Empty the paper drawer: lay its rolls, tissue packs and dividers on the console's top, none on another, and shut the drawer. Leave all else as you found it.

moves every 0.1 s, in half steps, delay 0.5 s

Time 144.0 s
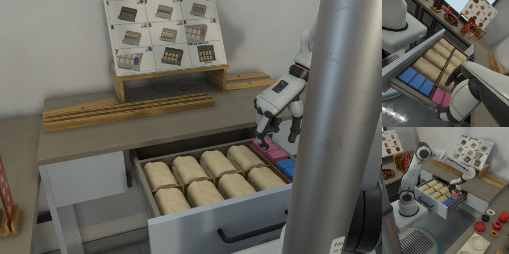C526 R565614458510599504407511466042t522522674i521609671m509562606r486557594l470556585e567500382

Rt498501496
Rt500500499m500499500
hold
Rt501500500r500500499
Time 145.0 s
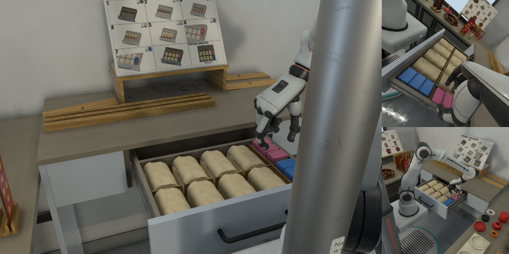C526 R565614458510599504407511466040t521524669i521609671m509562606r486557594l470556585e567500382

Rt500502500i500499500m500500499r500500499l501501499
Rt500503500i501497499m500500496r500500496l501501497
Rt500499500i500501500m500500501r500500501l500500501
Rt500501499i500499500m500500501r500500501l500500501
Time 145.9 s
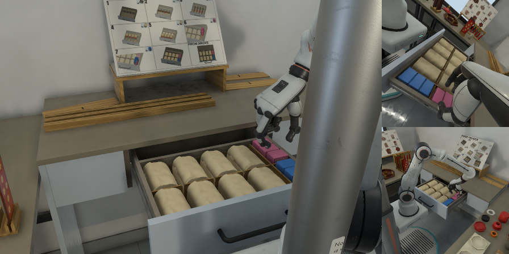C526 R565614458510599504407511466031t521530666i522603667m509562602r486557591l470556582e567500382

Rt500503499i500496499m500500498r500501498l500500498
Rt501500500i500500499m500500501r500501500l501500500
Rt500502499i500498499m500500499r500500499l501500499
Rt500503499i500497499m500500495r500500496l501501496
Rt500499498i500501498m500500501r500500501l500500501
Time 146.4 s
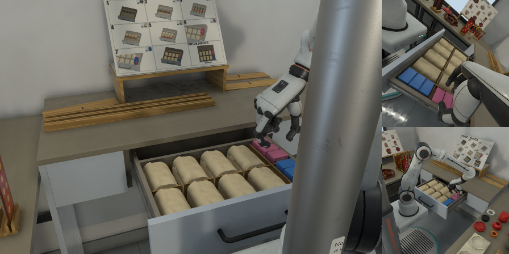C526 R565614458510599504407511466033t522529662i522605664m509562605r486557594l470555585e567500382

hold
Rl500500503
Ri500501500r500500501
R501504497499500503500
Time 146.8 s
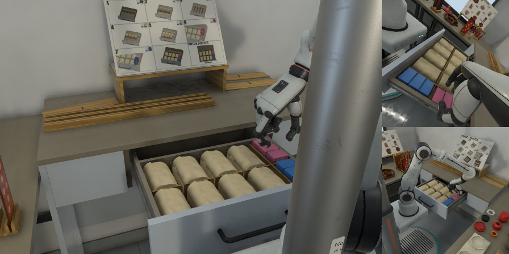C526 R565614458510599504407511466030t522531662i522602663m509562604r486557592l470555584e567500382

R501508497
R500510500499500503500
R500510500499500503500
R501512497500500504500
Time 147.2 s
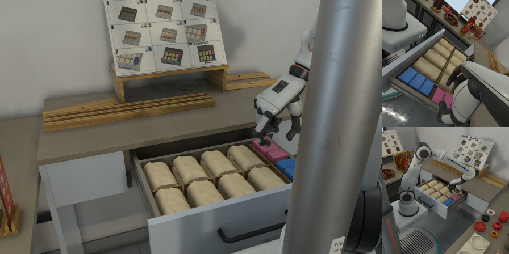C526 R565614458510599504407511466032t522529660i522604661m509562606r486557594l470556585e567500382

R501510497500500504500
R502510499499500503500
R502510499497500503500
R502510499498500505500
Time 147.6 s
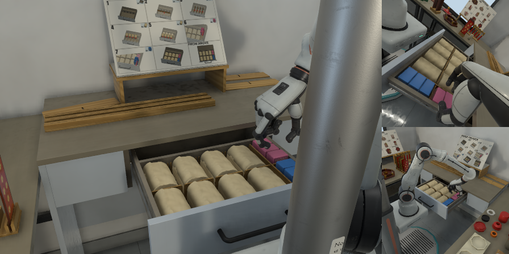C526 R565616458508600503407509465032t522529660i522604661m509562606r486557594l470556585e567500384

R502510499
R501510497499500503500
R499510496499500503500
R499508498
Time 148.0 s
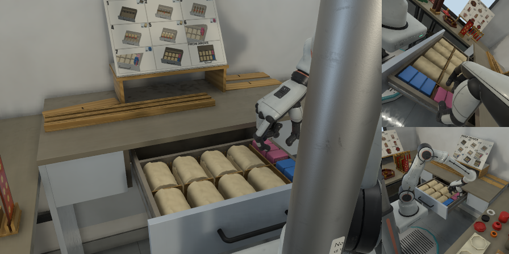C526 R565618458505600502406506465032t522529660i522604661m509562606r486557594l470556585e568501386

R501506497
R501504497
R499504498
R500504500
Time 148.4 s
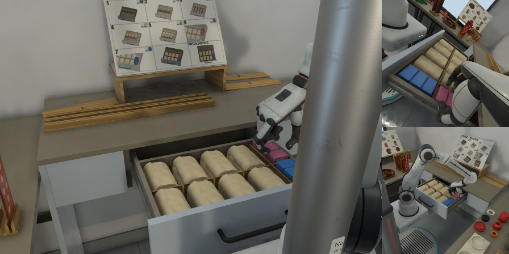C526 R565621458502600501406502465032t522529660i522604661m509562606r486557594l470556585e569503388

R502504499
R502504499
R501504497
R499506498
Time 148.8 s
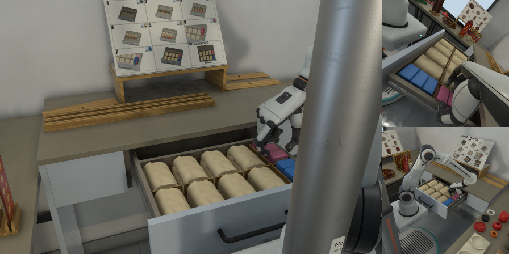C526 R565623457502600501406502465032t522529660i522604661m509562606r486557594l470556585e570503389

R499508498t500499501
R499498498
hold
hold
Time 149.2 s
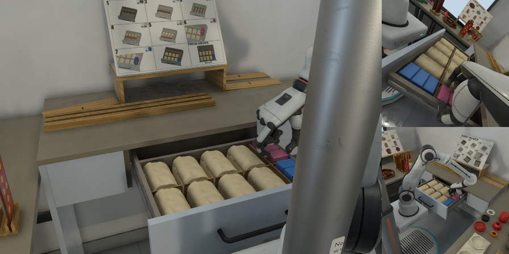C526 R566624458502600501406502465032t522529660i522604661m509562606r486557594l470556585e570504390

Rt501499501
hold
hold
R499502498t501501498i501498497
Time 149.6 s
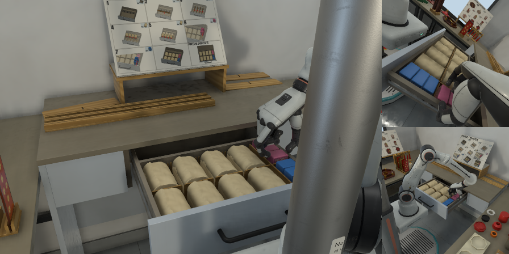C526 R566624457502600501406503465032t522529660i522604661m509562606r486557594l470556585e570504390

R497504499t500502499i500498499m500500499r500500499
R497506499t500505498i500496499m500500496r500500496l500500497
R497506499t500505499i500496500m500499495l501500496
Rm500500495r500500496l501501496
Ri500499499m500500495r500500496l501501496
Rm500500496r500500496
Rt500502499i500499499m500500496r500501496l500500497
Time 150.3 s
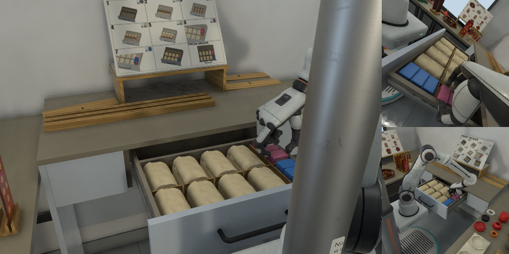C526 R565624458502600501406503465031t523530659i523602660m509562605r486557593l470556585e570504390

Rm500501496r500501497l500501497
Ri500498499r500501497
Rt501502499i500499499m500501497r499502498l500501498
R501502497t501501499m500501499
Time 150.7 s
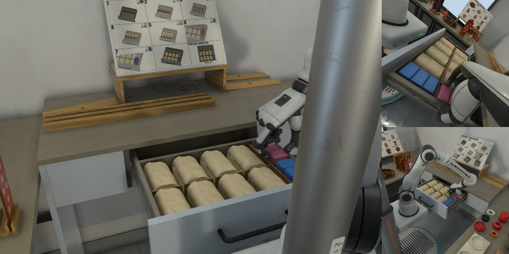C526 R565624458502600501406503465027t522533658i523600659m509562598r486557587l470557579e570504390

Ri500500499
Rm500500502r500500501l501499501
R499502498t500499500m500499503r500499502l501499502
Ri500501500m500499504r500499504l501499503
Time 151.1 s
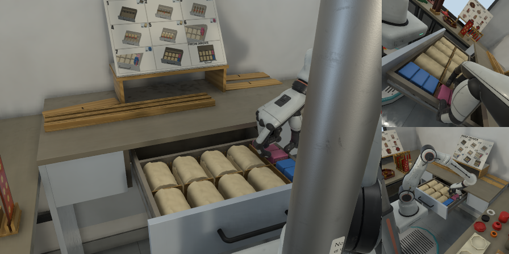C526 R565625458502600501406502465027t522533657i523600659m509562593r486558583l470558576e570504390

Rm500499504r500499504l500499504
Rm500500504r500499504
Rm500500504l500500503
Rm500500503r500500502l501500502
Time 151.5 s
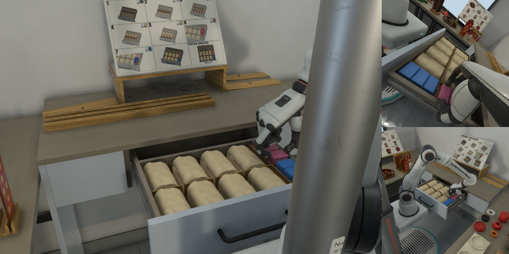C526 R565625458502600501406502465027t523533656i523601658m509563594r486559583l470557575e570504390

Rt500499501m500500502r500500502
Rt500500501i500499500m500500502l500499501
Rt500502500i500497499m500500499r500500499l500500499
Rm500500497r500501497l500501498
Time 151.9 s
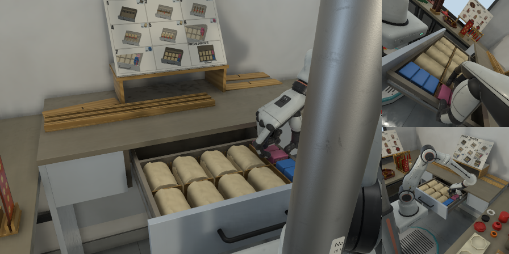C526 R565625457502600501406502465028t523532656i523601658m509562599r486558588l470556580e570504390

R500502500t501503499m500500496r500501496l501501497
Rm500500496r500501497l500501497
Rr500501498
Rr500500498
Rm500500499r500500499
hold
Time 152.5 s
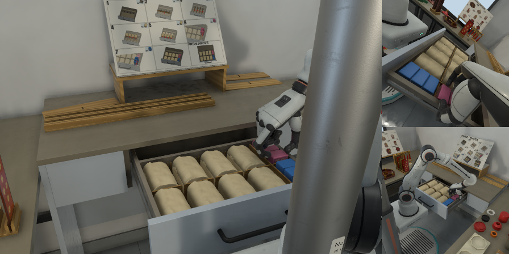C526 R565625457502600501406502465027t522533656i523600657m509562600r486558589l470556580e570504390

R499498498t501504498i501496498
hold
R499496498t501506498i501495498l501500499
R499492498i500495499m500501498r500501498
R500490500t500507499i500494499m500501497r500501497l500501498
R500488500
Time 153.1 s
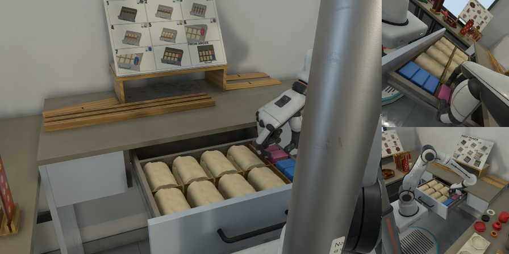C526 R565625458502600501406502465027t523533655i523600657m509562596r486559585l469557577e570504391

R500486500t500507498i501493498m500501497r499501497l500501497
R499484498
R499484498m500501497r500501497l500501498
R501484497
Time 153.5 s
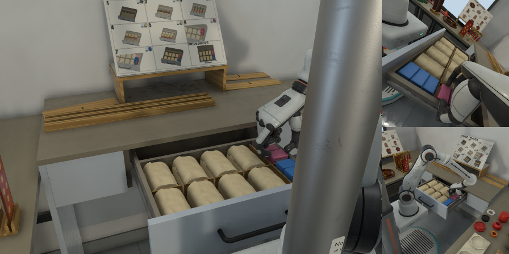C526 R565624457502600501406502465026t524533655i523600656m509562595r486559585l470557577e570504390

R501484497
R499484498
R499486498
R499490498
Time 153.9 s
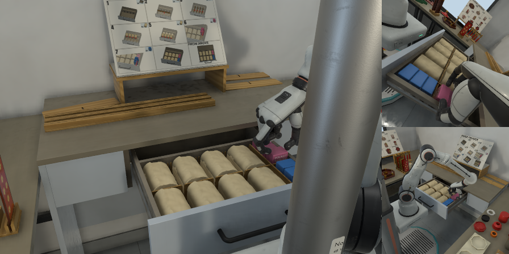C526 R565622458502600501406502465026t523534655i523600657m509564591r485560581l469559574e570503389

hold
hold
hold
R499496498
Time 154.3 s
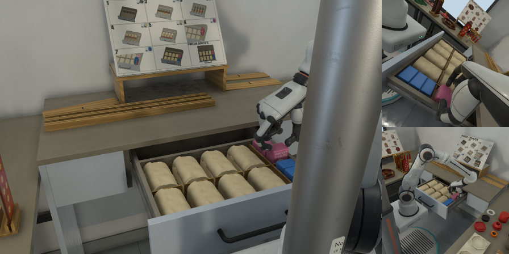C526 R565618457502600501406502465027t523534655i523600657m509564590r486560580l469559573e569502387

R499490498
R499480498
R499472498
R499464498
R499460498
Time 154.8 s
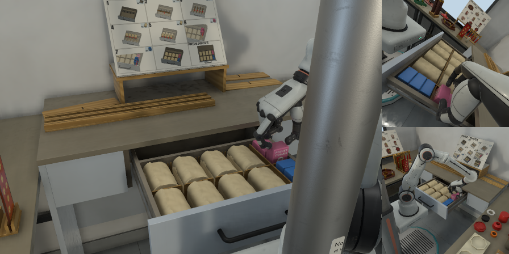C526 R565617457502600501406502465027t523534655i523600657m509564589r486560580l469559573e569502387

R498460501
R496460501500502500500
R493458498498504501500
R488454498498506501500
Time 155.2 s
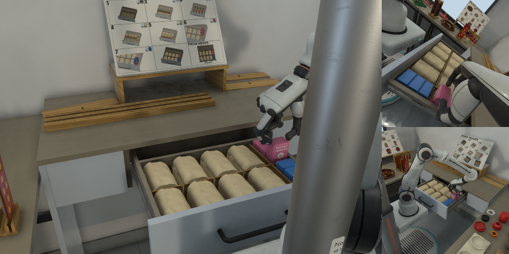C526 R565613457502600501406502465027t523534655i523600657m509564589r486560580l469559573e569501385

R483452500500508500500
R481452501500508500500
R480452499500508500500
R478454498500510500500
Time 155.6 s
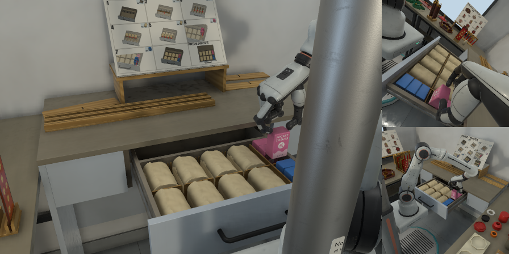C526 R564604457502600501406502466027t523534655i523600657m509564589r486560580l469559573e567500382

R470456499500512500500
R461464500498514501500
R446474500500518500500
R432482501501520502500
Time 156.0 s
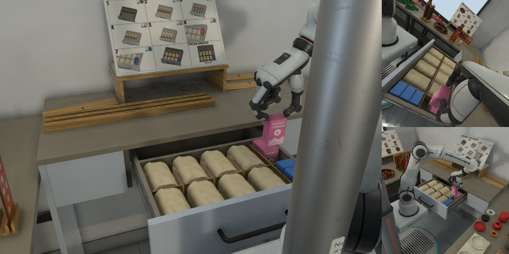C526 R561594458502600501404502472027t523534655i523600657m509564589r486560580l469559573e566498377

R418488500501524502500
R410494501503526501500
R408496502503526501500
R405494503503526503500
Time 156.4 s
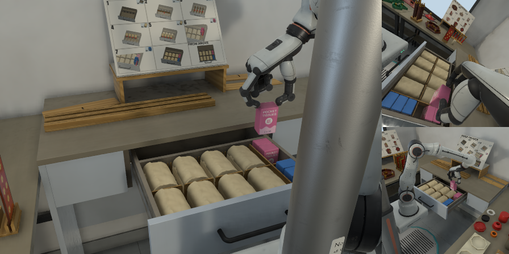C526 R553585458503600500402503481027t523534655i523600657m509564589r486560580l469559573e563496372

R405496505503528503500
R407496504503528503500
R405498503503526503500
R405498503503526503500
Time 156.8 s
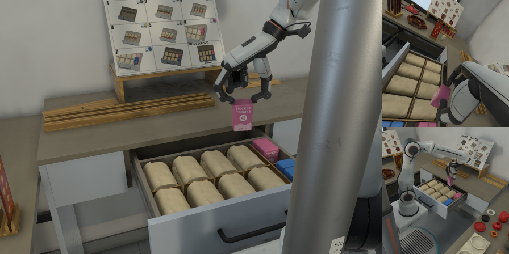C526 R535583459503600499400503500027t523534655i523600657m509564589r486560580l469559573e560494365

R406500503503528503500
R405500503505528502500
R404500502505526502500
R404498502503526503500
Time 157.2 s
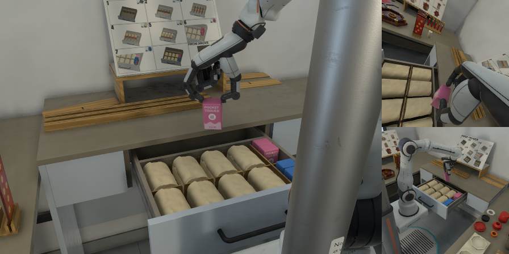C526 R514583460503600498402504520027t523534655i523600657m509564589r486560580l469559573e557494360

R406498501503528503500
R408498502503526503500
R406498503505526502500
R405500503503526503500
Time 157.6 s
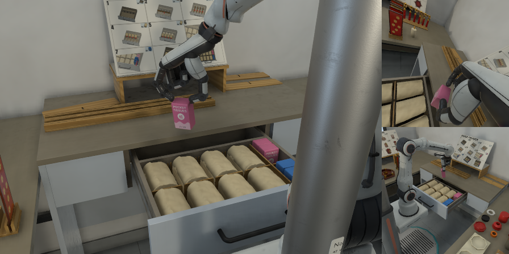C526 R493583461504600498408504540027t523534655i523600657m509564589r486560580l469559573e555493359

R405500503503526503500
R407502504503526503500
R406500503503526503500
R407498504503528501500
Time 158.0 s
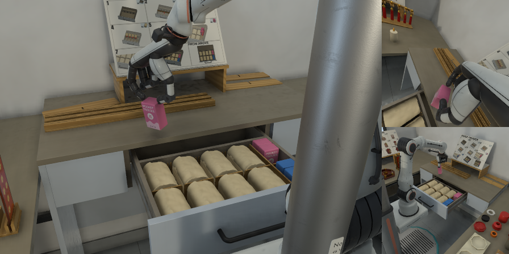C526 R472583462503600497419504558027t523534655i523600657m509564589r486560580l469559573e552494361

R411498503503526501500
R409500504503526501500
R413500504504524500500
R420502504503522501500
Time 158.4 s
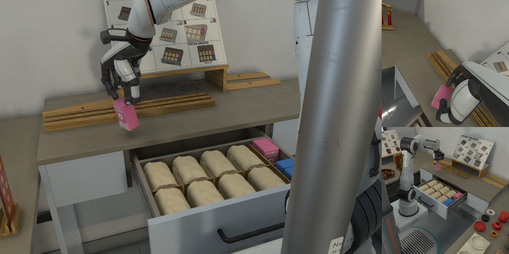C526 R451583463502600497432503573027t523534655i523600657m509564589r486560580l469559573e544496366

R429504506503518501500
R439508509503514501500
R445510507503510501500
R448512505501506502500
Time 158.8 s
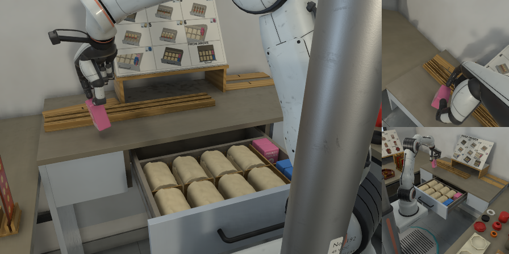C526 R431583464502600497449503586027t523534655i523600657m509564589r486560580l469559573e531500373

R457510504501506502500
R465508503
R475504501503504501500
R486502501
